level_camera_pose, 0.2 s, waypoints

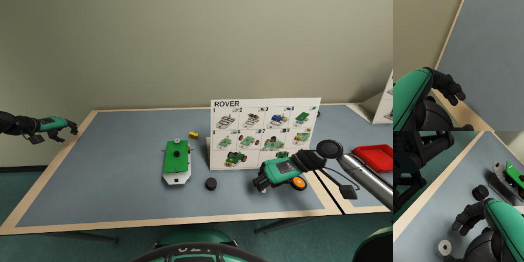R 260 489 179, -1 100 0, -99 -1 -11, 39, tips 15 21 124, 24 74 125, 6 74 125, -10 40 66, -21 39 59. L -608 471 404, -27 96 12, -41 0 -91, 37, tips 15 -21 124, 23 -72 125, 7 -72 125, -10 -40 66, -22 -39 59. Base. Head -2 42. Camera 1342, 0 73 68, 100 0 0
R565622295499600500401499489039t500500500i500500500m500500500r500500500l500500500 L348618351473596512459500409037t500500500i500500500m500500500r500500500l500500500 B500500500 E500500

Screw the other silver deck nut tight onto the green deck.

R565628295499600500401499489034t500505500i500498500m500497500r500500499l500500499 Lt500501499
